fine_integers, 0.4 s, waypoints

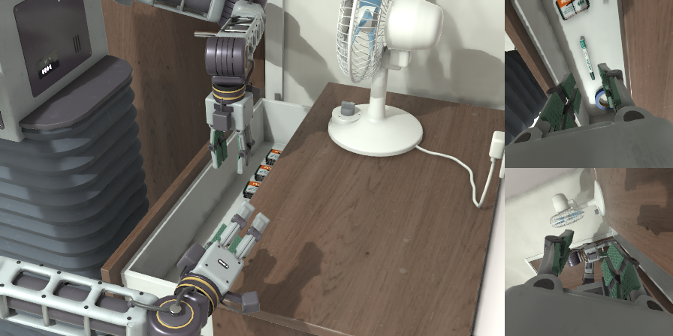R 623 -269 1067, 0 100 0, -57 0 -82, 61. L 474 29 981, 0 0 -100, 100 0 0, 42. Camera 972 -1040 1770, -32 76 -57, 93 38 -2
62315,-26942,106651,-15169,4804,4760,6062,47422,2911,98104,-22182,-22222,6,4200

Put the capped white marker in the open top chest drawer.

62320,-27009,106634,-15194,4814,4797,8638,48075,2626,101604,-22260,-22190,-32,7044
